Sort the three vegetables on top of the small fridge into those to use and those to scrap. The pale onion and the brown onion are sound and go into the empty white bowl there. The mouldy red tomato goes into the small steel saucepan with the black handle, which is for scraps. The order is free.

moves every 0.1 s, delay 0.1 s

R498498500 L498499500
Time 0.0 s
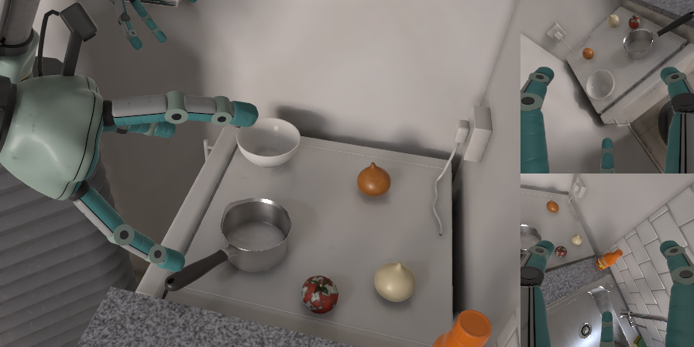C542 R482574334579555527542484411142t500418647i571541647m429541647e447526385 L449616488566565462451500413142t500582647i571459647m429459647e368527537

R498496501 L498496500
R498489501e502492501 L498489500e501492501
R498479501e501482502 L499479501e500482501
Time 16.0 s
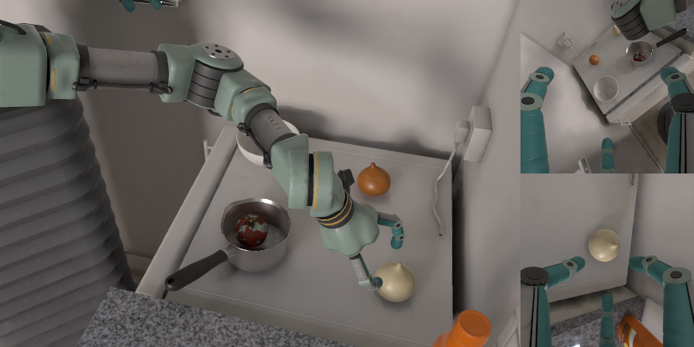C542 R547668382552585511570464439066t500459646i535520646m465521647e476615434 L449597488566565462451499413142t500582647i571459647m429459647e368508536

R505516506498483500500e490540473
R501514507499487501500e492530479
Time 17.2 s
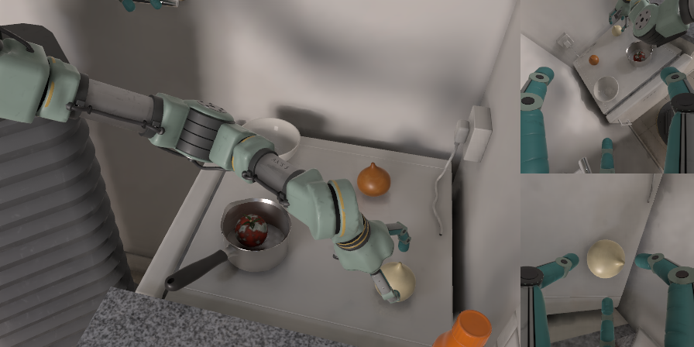C542 R552679385549585520582463457085t500449646i544525646m456525647e472631422 L449597488566565462451499413142t500582647i571459647m429459647e368508536

R515528506
R513525506
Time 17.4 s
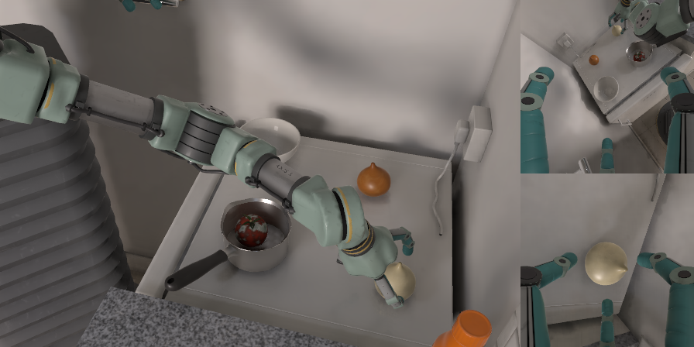C542 R555684386549585520582463457088t500448646i545526646m455526647e473632421 L449597488566565462451499413142t500582647i571459647m429459647e368508536

R510520506
R506512504
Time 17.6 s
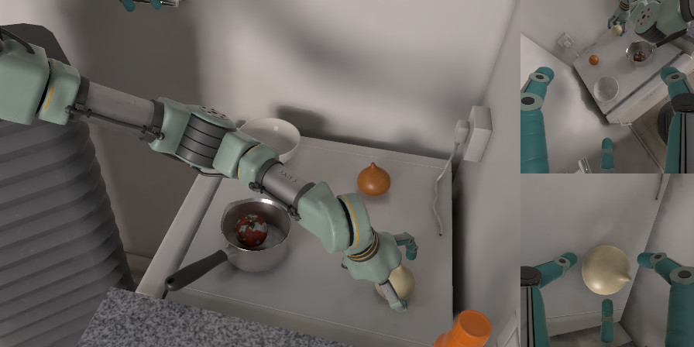C542 R557688387549585520582463457088t500448646i545526646m455526647e473632419 L449597488566565462451499413142t500582647i571459647m429459647e368508536

R502505502
hold
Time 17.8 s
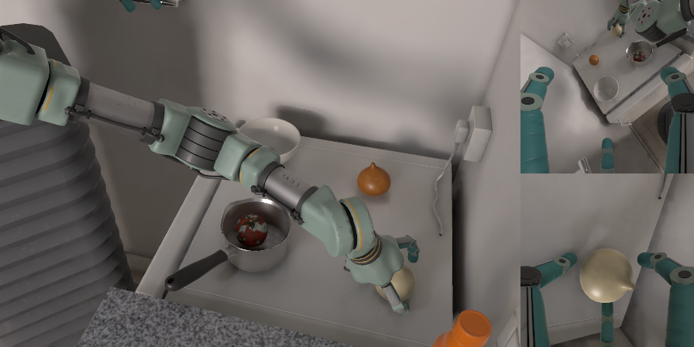C542 R558690388549585520582462457088t500448646i545526646m455526647e473632418 L449597488566565462451499413142t500582647i571459647m429459647e368508536

hold
hold
Rt500505500i496497500m504497500
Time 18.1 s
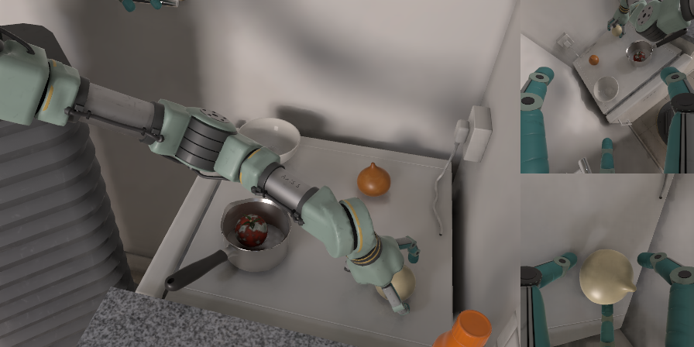C542 R558691388549585520582462457088t500448646i545526646m455526647e473632418 L449597488566565462451499413142t500582647i571459647m429459647e368508536

hold
Rt500505500i495497500m504497500
Rt500505500i495498500m504498500
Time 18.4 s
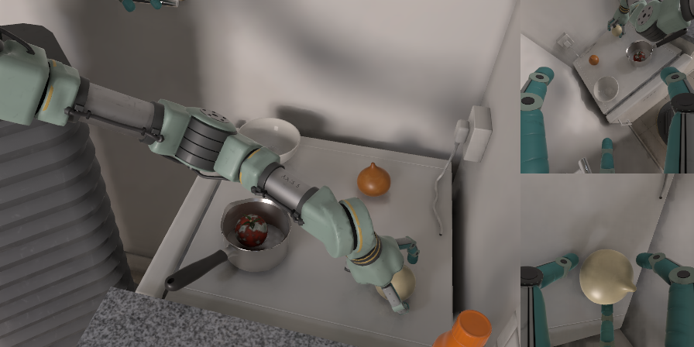C542 R558691388549585520582462457082t500451646i543525646m457525647e473632418 L449597488566565462451499413142t500582647i571459647m429459647e368508536

Rt500505500i496498500m504498500
Rt500505500i496498500m504498500
